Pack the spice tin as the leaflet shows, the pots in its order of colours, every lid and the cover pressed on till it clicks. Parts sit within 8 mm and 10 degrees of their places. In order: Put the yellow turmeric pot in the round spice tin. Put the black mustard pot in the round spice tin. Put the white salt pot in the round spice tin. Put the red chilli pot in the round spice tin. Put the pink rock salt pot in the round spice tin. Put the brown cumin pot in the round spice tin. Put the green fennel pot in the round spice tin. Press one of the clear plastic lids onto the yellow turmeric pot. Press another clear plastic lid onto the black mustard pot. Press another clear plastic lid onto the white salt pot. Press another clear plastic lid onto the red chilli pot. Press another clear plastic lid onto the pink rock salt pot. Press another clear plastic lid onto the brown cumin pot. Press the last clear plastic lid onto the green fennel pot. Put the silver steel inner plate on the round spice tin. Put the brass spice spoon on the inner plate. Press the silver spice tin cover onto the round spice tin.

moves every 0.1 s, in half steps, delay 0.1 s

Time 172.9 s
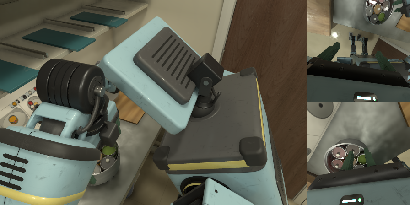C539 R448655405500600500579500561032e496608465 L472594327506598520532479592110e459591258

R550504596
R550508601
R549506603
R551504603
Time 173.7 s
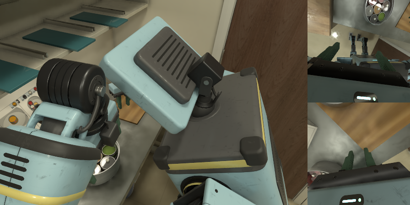C539 R468656445500600500579500561032e525610492 L473594327506598520532479592110e459591258

R547506604
R548506601
R550506601
R549508599e584504517
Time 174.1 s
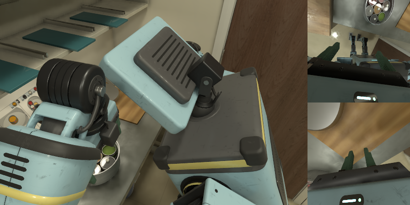C539 R480658470500600500579500561032e549615502 L472594327506598520532479592110e459591258

R549508599
R548504601
R546504602
R546504602
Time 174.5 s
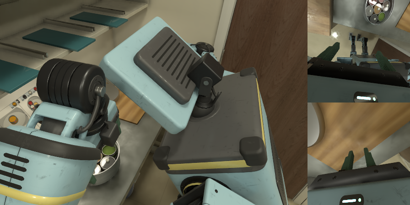C539 R489659489500600500579500561032e562615503 L473594327506598520532479592110e459592258

R547504600
R547504598
R547504598
R547504598
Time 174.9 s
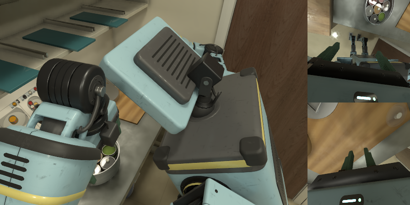C539 R500660513500600500579500561032e576617502 L473594327506598520532479592110e459592258

R547506598
R544510590
R538512582
R532516567
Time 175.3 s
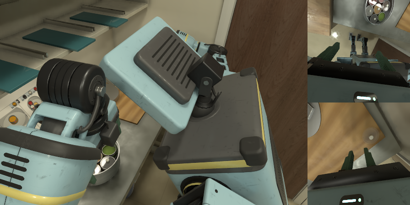C539 R509661530500600500579500561032e579618502 L473594327506598520532479592110e459592258

R526522550
R514522531
R505518513
R500510504
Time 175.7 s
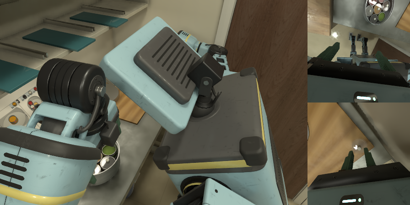C539 R514666540500600500579500561032e580618502 L473594327506598520532479592110e459592258

hold
R500502500
R500502500
hold
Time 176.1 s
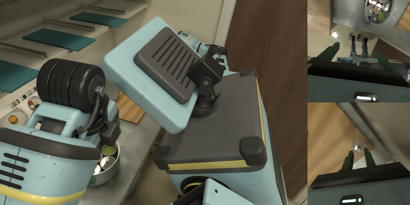C539 R514667540500600500579500561032e580618502 L472594327506598520532479592110e459592258

hold
R500506500
R500512500
R500520500
R500524500
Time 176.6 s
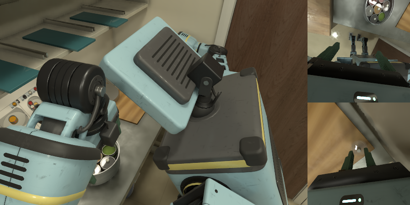C539 R513668540500600500579500561032e580618502 L472594327506598520532479592110e459592259

R502522499
R502512499
hold
R500502500
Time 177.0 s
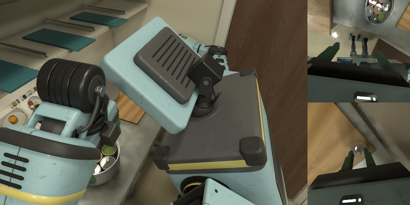C539 R514672540500600500579500561032e580619502 L473594327506598520532479592110e459592259

R500502500500500500475
hold
hold
hold
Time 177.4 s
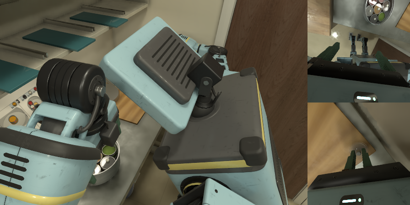C539 R514672540500600500579500561013e580619502 L472594327506598520532479592110e459592259

hold
hold
R498494501
R500484500
R500470500
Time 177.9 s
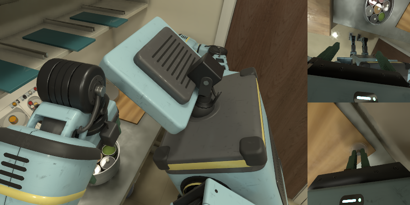C539 R514671540500600500579500561013e580619502 L472594327506598520532479592110e459592259

R499460498
R499458498
R498464501
R501476502
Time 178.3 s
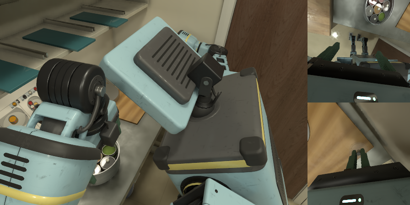C539 R514663540500600500579500561013e580618502 L472594327506598520532479592110e459592259

R500484500
R502492499
hold
hold
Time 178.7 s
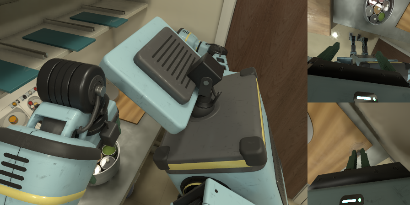C539 R514660540500600500579500561013e579618502 L472594327506598520532479592110e459592259

R496498491
R492492480
R484486459
R478482438
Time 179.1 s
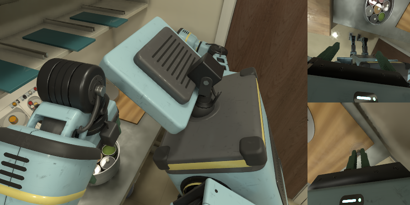C539 R512659537500600500579500561013e580618502 L472594327506598520532479592110e459592259

R473480420
R470478411
R466480408
R466486406
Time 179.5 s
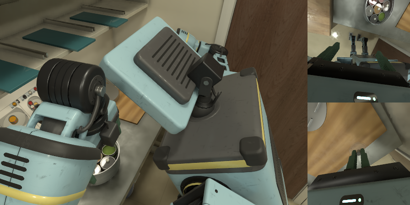C539 R506655520500600501579499561013e580617502 L473594327506598520532479592110e459592259

R466490402
R466494397
R465498398e462494506
R462500401e453492506
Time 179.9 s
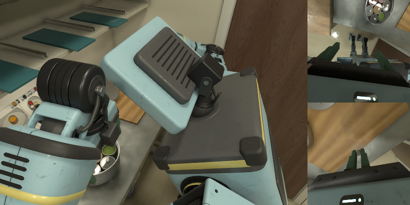C539 R499653498500600501579499561013e575617503 L473594327506598520532479592110e459592259

R462498403
R463500401
R463500401
R463500401
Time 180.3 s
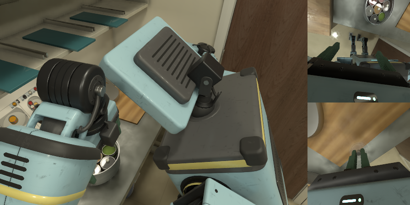C539 R490653475500600501579499561013e559616503 L473594327506598520532479592110e459591258

R462498401e424490491
R462498401
R462496401
R462498401
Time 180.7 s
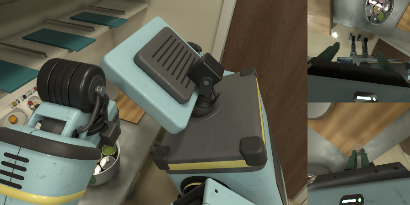C539 R483653456500600501579499561013e546615501 L472594327506598520532479592110e459591259

R462498401
R461498399e408488456
R463500399e413488452
R463500399e414490445
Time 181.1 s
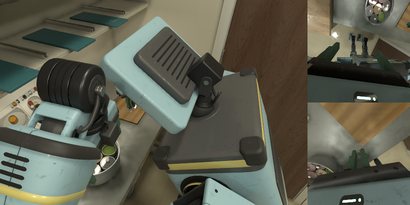C539 R475652435501600501579499561013e526613493 L472594327506598520532479592110e459591259

R465502398e419494441
R465504398e423492435
R463504401
R464504402
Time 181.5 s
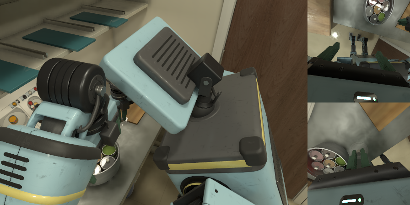C539 R467653413501600500579499561013e507611480 L472594327506598520532479592110e459591259

R467502410
R470502417
R474502433
R480502448
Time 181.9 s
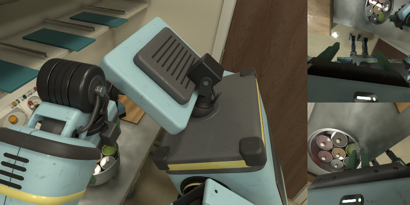C539 R460653394501600500579499561013e494611464 L472594327506598520532479592110e459592259

R487500466
R495498481
R499498492
R499498498
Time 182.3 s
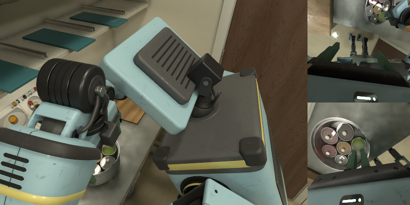C539 R458653387500600500579500561013e490610456 L472594327506598520532479592110e459592259

R500498500
hold
hold
R500512500
R498524501
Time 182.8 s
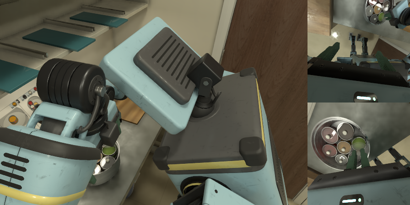C539 R458653387500600500579500561013e490610456 L472594327506598520532479592110e459592259

R499536503e503510507
R501540502e503512507
R500534500e502516506
R499522498e497518499
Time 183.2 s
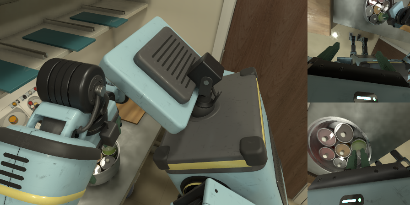C539 R457660387500600500579500561013e490613457 L472594327506598520532479592110e459591258

R497510499e501506502
hold
R499498503
R501504502500500500500
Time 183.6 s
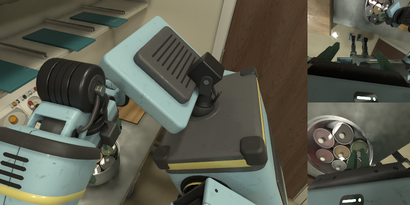C539 R457663387500600500579500561013e490614457 L472594327506598520532479592110e459591258

R500500500
hold
hold
R500502500
R501506502
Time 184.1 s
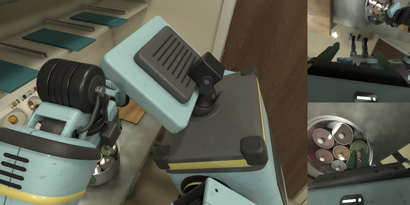C539 R457663387500600500579500561013e490615457 L472594327506598520532479592110e459591258

R501510502
R501510502
R500512500
R500514500
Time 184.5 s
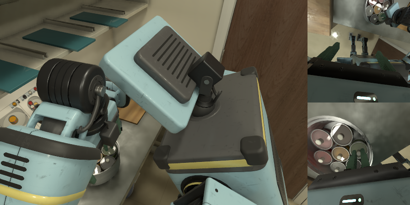C539 R457665388500600500579500561013e490616457 L472594327506598520532479592110e459591258

R500514500
R500510500
R500502500
R500490500
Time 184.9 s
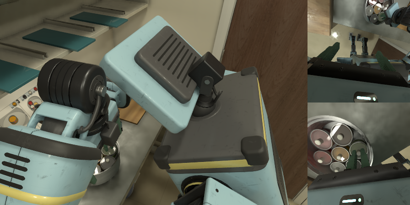C539 R457665388500600500579500561013e490616457 L473594327506598520532479592110e459591258

R500486500
R500488500
hold
hold
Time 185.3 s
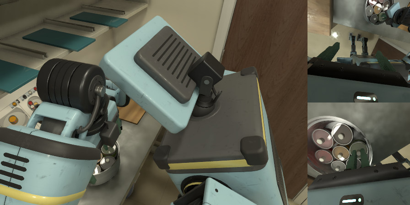C539 R457663388500600500579500561013e490615457 L472594327506598520532479592110e459591258

hold
R498506501
R498510501
R498512501
R500508500500500500514
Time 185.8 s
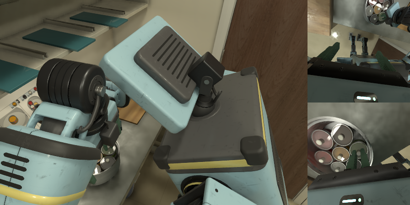C539 R457665388500600500579500561013e490616457 L472594327506598520532479592110e459591258

R500504500
hold
hold
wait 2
R499488498
